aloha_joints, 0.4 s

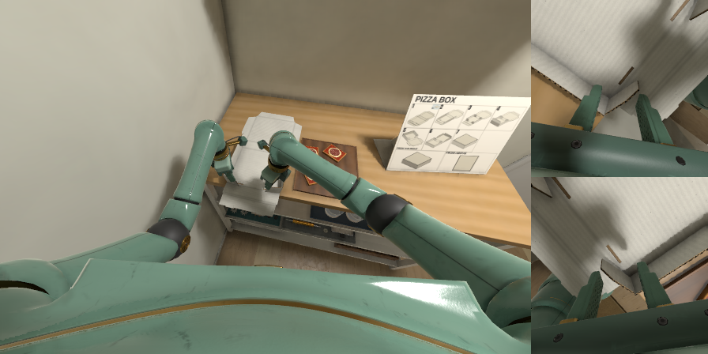R joints 44 7 -60 80 73 -108 36, 446 -3 951, 9 11 -99, 82 -58 0, 45. L joints 26 -1 -9 84 59 -131 -16, 476 155 952, 5 -14 -99, -97 -25 -1, 45. Torso joints 487. Base. Camera 96 4 1512, 55 3 -83, 5 -100 0
[0.460, -0.015, -0.165, 1.463, 1.022, -2.282, -0.279, 0.41, 0.766, 0.128, -1.048, 1.397, 1.276, -1.879, 0.625, 0.41, 0.487, 0.000, 0.000, 0.000]

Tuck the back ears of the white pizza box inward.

[0.494, -0.036, -0.146, 1.405, 0.936, -2.211, -0.145, 0.41, 0.768, 0.128, -1.018, 1.366, 1.242, -1.877, 0.788, 0.41, 0.487, 0.000, 0.000, 0.000]
